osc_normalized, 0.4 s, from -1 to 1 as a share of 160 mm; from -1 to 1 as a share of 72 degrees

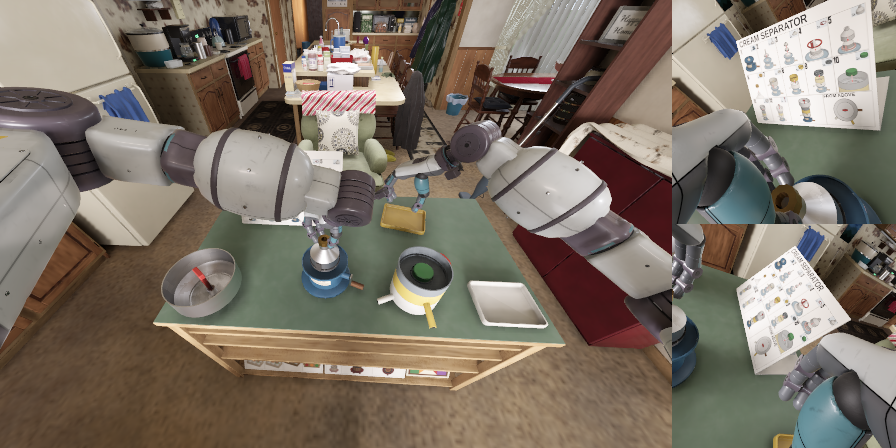R 740 -209 1011, 0 0 -100, 64 77 0, 62, tips 21 17 153, 29 99 154, 6 99 154. L 614 34 978, 0 -1 -100, -73 -69 0, 25, tips 22 -33 153, 31 -80 154, 5 -77 155. Base. Head 0 45. Camera 192 1 1458, 71 0 -71, 0 -100 0

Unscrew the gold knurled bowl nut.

[0.000, 0.000, 0.000, 0.000, 0.000, 0.000, -0.04, 0.000, 0.000, 0.000, 0.000, 0.000, 0.000, 0.000, 0.000, 0.000, 0.004, -0.003, 0.000, 0.002, 0.004, 0.070, 0.82, 0.000, 0.000, 0.000, 0.000, 0.000, 0.000, 0.000, 0.000, 0.000, 0.000, 0.000, 0.000, 0.000, 0.000]
